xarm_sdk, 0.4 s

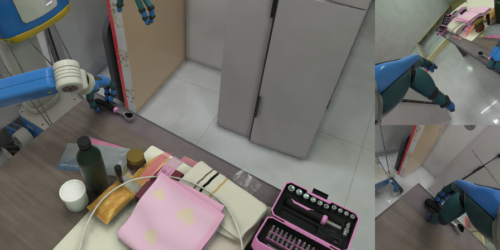R 515 -129 10, 0 0 -100, -5 100 0, 41, tips 15 19 124, 21 75 125, 4 75 125. L 503 79 219, 0 0 -100, -100 0 0, 96, tips 15 12 123, 21 -106 124, 4 -106 125. Base. Camera 1206 -658 837, -37 55 -75, 83 56 0
right.set_servo_cartesian([515.1, -129.1, 10.3, -179.9, 0.1, -177.0])
right.set_gripper_position(364)
right.move_thumb(14.7, 18.9, 124.1)
right.move_index(21.1, 74.8, 125.2)
right.move_middle(4.1, 75.2, 125.4)
left.set_servo_cartesian([503.4, 79.2, 219.5, 179.9, 0.1, -90.0])
left.set_gripper_position(850)
left.move_thumb(15.2, 12.0, 123.1)
left.move_index(21.2, -105.7, 124.2)
left.move_middle(4.1, -106.2, 125.3)
base.move(0.0, 0.0, 0.0)

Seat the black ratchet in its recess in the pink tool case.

right.set_servo_cartesian([515.4, -128.7, 9.9, -179.9, 0.1, -177.0])
right.set_gripper_position(269)
right.move_thumb(14.7, 23.9, 124.1)
right.move_index(21.1, 70.8, 125.2)
right.move_middle(4.1, 69.1, 125.5)
left.set_servo_cartesian([503.4, 79.0, 219.5, 179.9, 0.1, -90.0])
